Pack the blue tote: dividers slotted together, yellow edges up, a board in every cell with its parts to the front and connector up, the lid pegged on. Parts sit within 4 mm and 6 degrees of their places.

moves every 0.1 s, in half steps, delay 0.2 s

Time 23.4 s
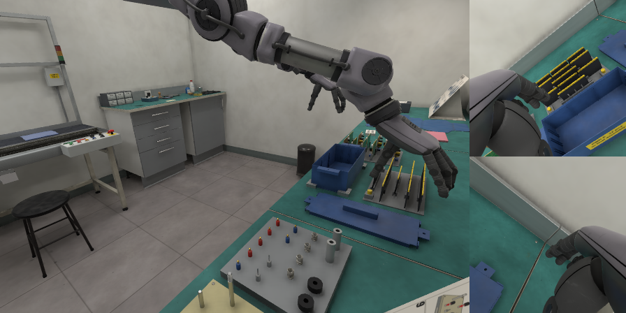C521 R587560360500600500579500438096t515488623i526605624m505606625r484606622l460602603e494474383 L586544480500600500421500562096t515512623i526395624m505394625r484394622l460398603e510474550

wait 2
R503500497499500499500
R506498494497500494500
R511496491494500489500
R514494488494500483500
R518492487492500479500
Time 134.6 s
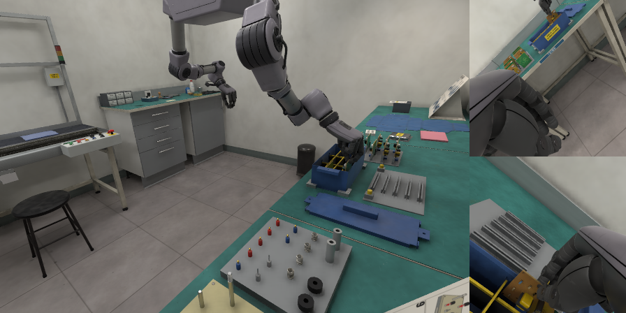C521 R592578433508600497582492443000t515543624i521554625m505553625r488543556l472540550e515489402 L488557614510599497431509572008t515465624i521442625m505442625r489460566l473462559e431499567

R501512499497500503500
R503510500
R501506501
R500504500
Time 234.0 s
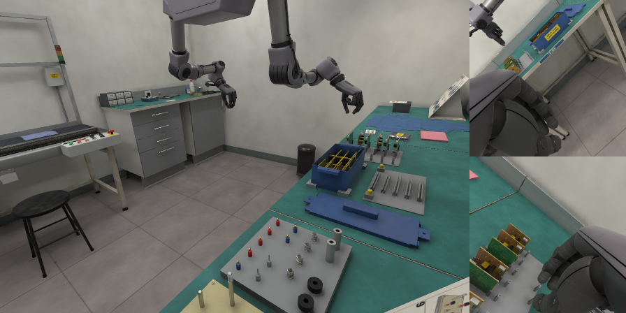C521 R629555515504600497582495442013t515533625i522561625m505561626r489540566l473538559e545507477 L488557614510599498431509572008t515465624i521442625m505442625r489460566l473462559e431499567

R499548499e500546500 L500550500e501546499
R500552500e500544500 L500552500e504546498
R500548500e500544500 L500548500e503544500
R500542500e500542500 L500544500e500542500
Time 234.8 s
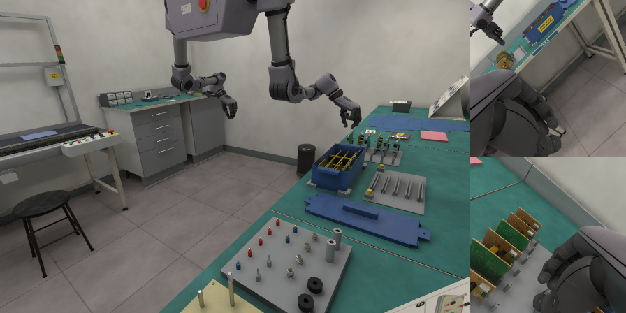C521 R629572515504600497582495442013t515533625i522561625m505561626r489540566l473538559e545521477 L488574614510599497431509572008t515465624i521442625m505442625r489460566l473462559e432514567

hold
L500500500
hold
hold
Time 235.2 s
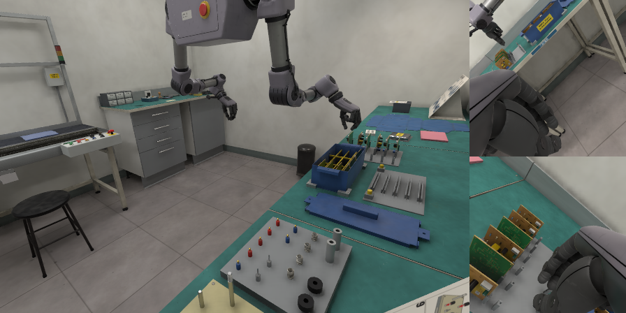C521 R629573515504600497582495442013t515533625i522561625m505561626r489540566l473538559e545526477 L488576614510599498431509572008t515465624i521442625m505442625r489460566l473462559e431518567

R504500507
R510502515
R522504532
R531508546
R538508556
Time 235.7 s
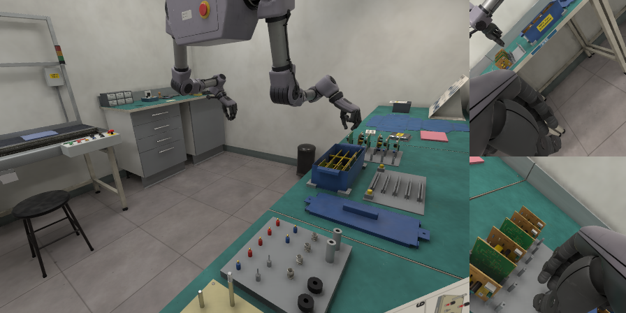C521 R630574517504600497582495442013t515533625i522561625m505561626r489540566l473538559e546525478 L488576614510599498431509572008t515465624i521442625m505442625r489460566l473462559e431518567

R541508559
R538510553
R529512545
R518518528
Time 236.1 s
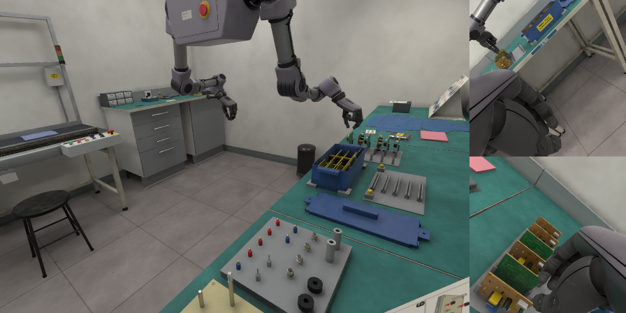C521 R638575528504600497582495442013t515533625i522561625m505561626r489540566l473538559e554520488 L488576614510599498431509572008t515465624i521442625m505442625r489460566l473462559e431518567

R507524513
R500524500
R500516500
hold
